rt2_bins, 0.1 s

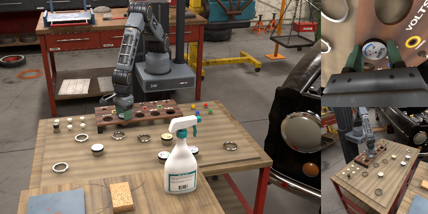R 459 -253 77, 0 0 -100, -87 -49 0, 51. Base. Camera 1904 -407 845, -87 20 -45, 23 97 0

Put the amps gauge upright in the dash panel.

0 128 128 128 128 128 128 77 128 128 128
